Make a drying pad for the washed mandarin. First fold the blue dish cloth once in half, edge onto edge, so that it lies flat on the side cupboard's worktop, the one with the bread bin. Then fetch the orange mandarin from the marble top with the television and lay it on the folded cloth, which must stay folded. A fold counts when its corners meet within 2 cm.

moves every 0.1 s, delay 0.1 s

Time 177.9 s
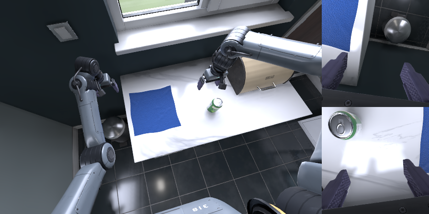C569 R565659342500600500403500475094e613562294 L428663333500600500403500475094e444630249 E486569

hold
R500497500 L500497500
R500491500e500491500 L500491500e500491500
R500483500e500482500 L500483500e500482500
R500477501e500478500 L500477501e500478500
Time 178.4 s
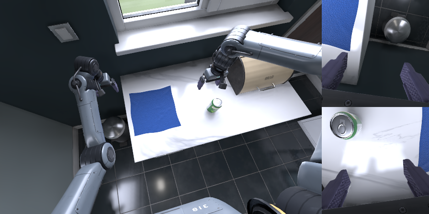C569 R565658342500600500403500475094e613563294 L428662333500600500403500475094e444631249 E486569

R500475500e501478499 L500475500e501479501
R500478500e501480499 L500477500e501480501
R500481500e500481500 L500481500e500481500
R500482499e500481500 L500482500e500481499
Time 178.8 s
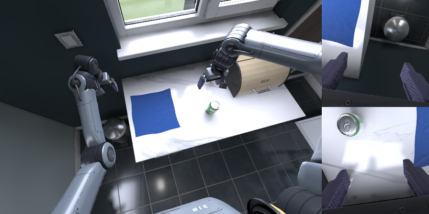C569 R565657342500600500403500475094e613562293 L428661333500600500403500475094e445630249 E486569

R500483500e500481500 L500484500e499481499
R500489500e499485501 L500489500e499484498
R500497500
hold
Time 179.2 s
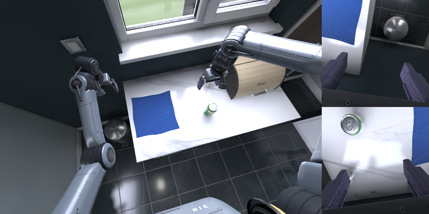C569 R565659342500600500403500475094e613562294 L428663333500600500403500475094e444630248 E486569

hold
hold
hold
R493504498500494500495 L504504497500494500495
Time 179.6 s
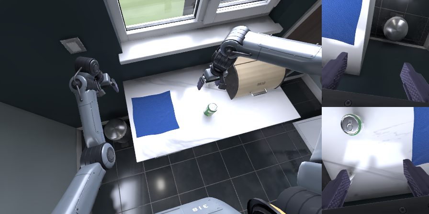C569 R565659342500600500403500475094e613562294 L428663333500600500403500475094e444630248 E486569

R486508497500487500489 L507508494500487500489
R482511496500483500500 L508510492500483500500
R481512496500482500484 L509510493500482500484
R481512496500482500500 L510510492500482500500
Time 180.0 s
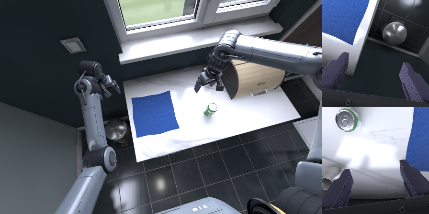C569 R559663341500600500410500456078e610563296 L431666331500600500410500456083e445633246 E486569

R480512496500481500495 L509511492500481500494
R480512496500481500500 L509511492500481500500
R480512496500482500494e485501508 L509510492500482500494
R480512496500482500500e484501508 L509511491500482500500
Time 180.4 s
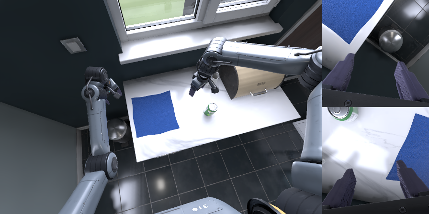C569 R550669339500600500427500432067e603565299 L435671327500600500427500432066e446636241 E486569

R480512496500482500494e483503507 L509511492500482500494
R480513495500481500500e484504507 L510511492500482500500
R481512496500481500494e484505507 L510510492500481500494
R480511497500482500500e482504506 L509510492500481500500
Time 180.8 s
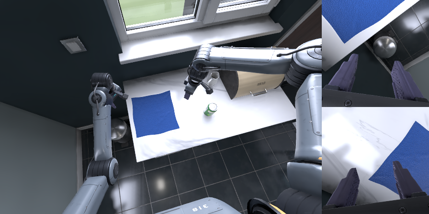C569 R541674337500600500449500414055e595566302 L439676324500600500449500414054e447640236 E486569

R480512496500482500494e482503505 L509511492500482500494e502506490
R481512496500482501500e483504505 L510511491500482500500
R481512496500482501494 L510510492500482500495
R480513496501481500500 L509512492500481499500
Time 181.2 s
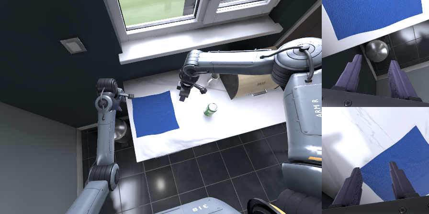C569 R533680335500600500475500403043e587568305 L444681320500600500475500403043e447642232 E486569

R480512495501481500494 L509510492500481500494
R480512496500482500500 L509510492500482500500
R481511497500482500496 L509510492501482500495
R481511496500483500500 L509510492500483500500
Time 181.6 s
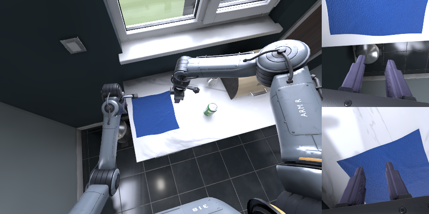C569 R524685333500600500504500400032e578571306 L448685316500600500504500400032e448644228 E486569

R485510496500486500500 L508509494500486500500
R491505498500492500500 L504505497500492500500
hold
hold
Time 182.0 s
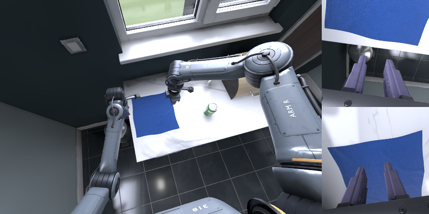C569 R519688332500600500521500402032e571573306 L450688314500600500521500402032e448646225 E486569

hold
B501500500
B508498500
B522493500
B537489500
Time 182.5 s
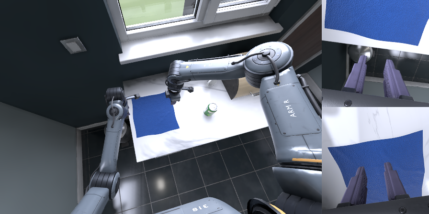C569 R519688331500600500521500402032e572573307 L450689314500600500521500402032e448646225 E486569

B547486500
B551485500
L501500500 B549485500
B542487500
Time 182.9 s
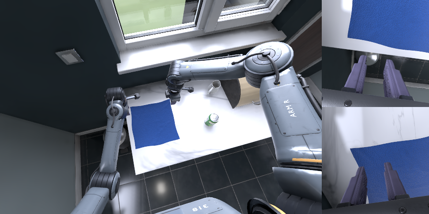C569 R519688332500600500521500402032e572573306 L450688314500600500521500402032e448646225 E486569

B530491500
B516496500
hold
hold
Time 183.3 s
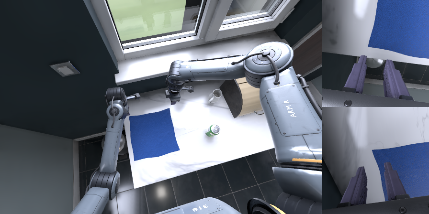C569 R519688332500600500521500402032e572573306 L450688315500600500521500402032e448646225 E486569

hold
hold
R500500501
hold
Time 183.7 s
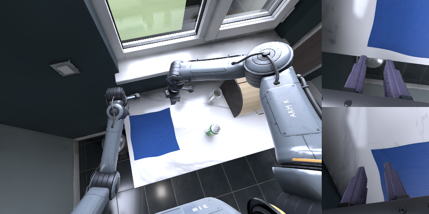C569 R519688332500600500521500402032e572573306 L450688314500600500521500402032e448646225 E486569

hold
R498515500 L498515502
R495531501 L497531503
R494540500 L496539503
R494542501500499500500 L496541505500499500500
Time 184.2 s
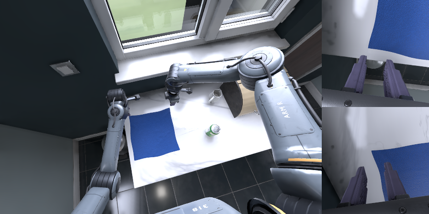C569 R517697332500600500521500402032e567582306 L450697315500600500521500402032e449645225 E486569

R494543501 L496543505
R494542501e482536489 L496543504
R496538500 L497537503
R498532500501499500500 L498531502
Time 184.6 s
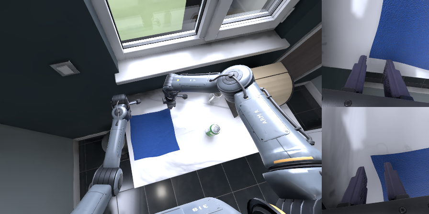C569 R515716333500600499522499402032e558597301 L448716317500600499522499402032e451643229 E486569

R499523501 L499523501
R500516501 L500515500
R500510500 L500510500
R500507500 L500507500
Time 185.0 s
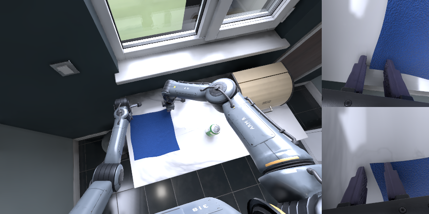C569 R514725333500600500523500403032e554603298 L447725317500600499522499402032e452642232 E486569

R500504500 L500504500
hold
hold
R501503498501500500493 L500503497501500500493
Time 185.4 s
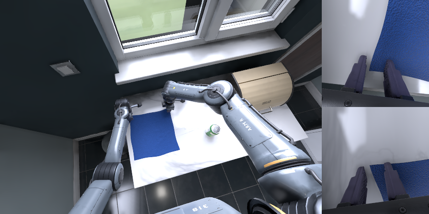C569 R514726333500600499522499403033e553604297 L448726318500600499522499402032e452642232 E486569

R501503497501500500484 L500503497501500500485
R501503496 L501503496
R501503495500500500477 L501503495500499500478
R502503495 L501503494
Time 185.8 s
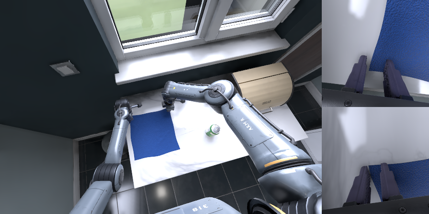C569 R514726332500600500523500403014e554603298 L448726317500600500522500402030e452642231 E486569

R502503496500501500495 L500503495500500500478
R502503496 L500503495
R502503495500500500500 L500503495
hold
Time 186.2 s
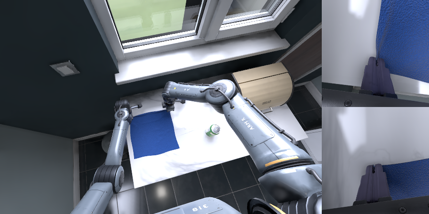C569 R515726331500600500522500402003e555603298 L448726316500600500522500402002e452643229 E486569

L500503496
R501503497500500500490
hold
R501501497 L500501496
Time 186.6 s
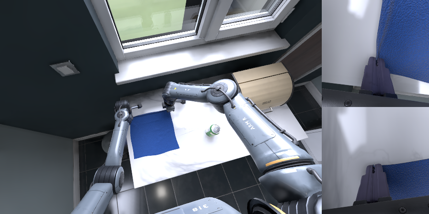C569 R515726331500600500522500402003e556603298 L448726316500600500522500402002e452644229 E486569

R502494493500500500500 L501493493500500500500
R503484490502500500500 L501483490502500501500
R504475489506500501500 L502476488506500502500
R503472485510500502500 L503473484510500502500
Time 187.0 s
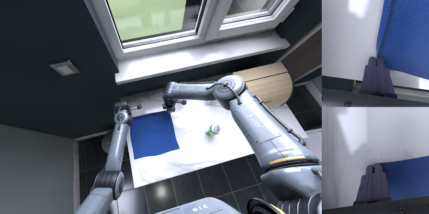C569 R515721328500600503522503403002e560600300 L448721313499600503522503403002e452646225 E486569

R504472479512500503500 L504472479512500503500
R505472475513500503500 L504472475513500503500
R505474473514500503500 L505474472513500503500
R506477470514500503500 L506477469514500503500e476503447
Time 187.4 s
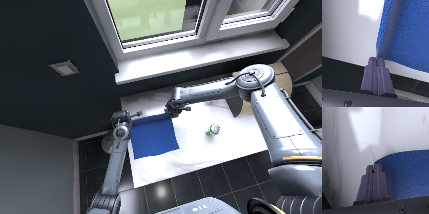C569 R517708319495597522521523405002e575591303 L450708303495597522522522405002e449652204 E486569

R507482467513500503500 L506481466514500503500e470498447
R507488465513500503500e516513493 L507486464514500503500e466493451
R507494463514500503500e512522491 L508493462514501503500
R508499462514500503500e502521492 L508499461513500503500
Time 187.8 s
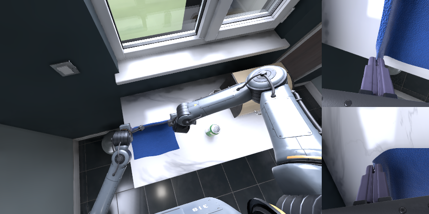C569 R520701304490591541520542412002e584591302 L454701288491590542520543412002e437651181 E486569

R507505463514500503500e490521493 L507505462513500503500
R507511463514500503500e477522494 L507510463514500504500
R507516464514500503500e463524494 L506516463514500504500
R507519467514500503500e457529489 L506519466514500503500
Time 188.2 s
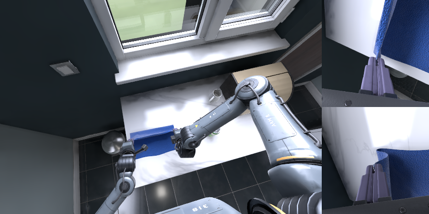C569 R524705285486577562517563424002e575602299 L457704269486577562517563424002e423644162 E486569

R506522470514500503500e461536482 L505523469514500503500
R506526472514501502500e471543473 L506525471514500503500
R506526476513501502500e480545468 L505526475513500503500
R504524480511500502500e487540467 L504524480511500503500
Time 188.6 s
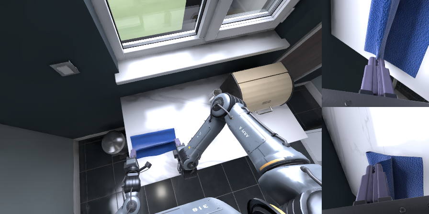C569 R526714274484564575514577437002e563615292 L459714258483564575514577437002e424641155 E486569

R503520485506500501500e492529474 L503520486506500501500
R503515489502500500515e496518482 L502515490502500500515
R501507495e499509491 L501507496501500500500
R500501499500500500500
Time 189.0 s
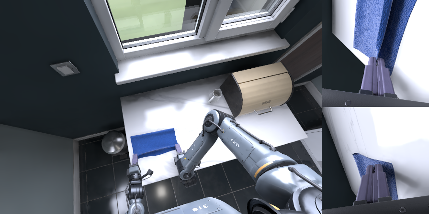C569 R527722268482557580513582444002e559628281 L461722252482558580513582444002e428641153 E486569

R501499501 L500499500
hold
hold
hold
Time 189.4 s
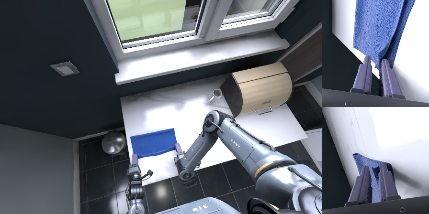C569 R527722268482557580513582444017e559629280 L461722251482557580513582444017e428641153 E486569

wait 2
R501496495 L501496496
R502493490 L502493491
R503490484 L504490484
R503485484 L503485483
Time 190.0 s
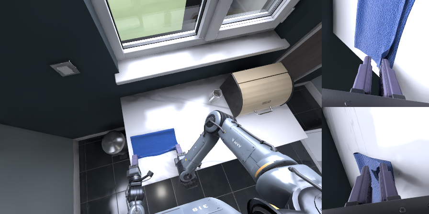C569 R528720266482558580513582444017e561629280 L461720250482557580513582444017e427640152 E486569

R501472495497500499500 L501472495497500500500
R499460509494500499500 L498461509494499499500
R498457522493499499500 L494458519493499498500
R499460526492499498500 L490461522492499498500
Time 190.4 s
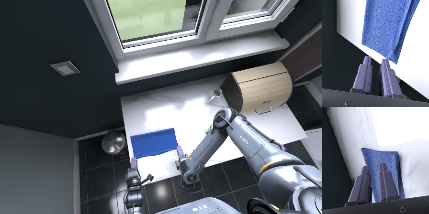C569 R528708263483562577513579440017e571626284 L462708247482561577514579440017e424636147 E486569

R500465533493499498500 L485466527492499498500e492505512
R502470539493499498500 L483470532492499498500e492508519
R503475542493499499500 L479474535493499499500e493510524
R504478543493499499500 L478477536493499498500
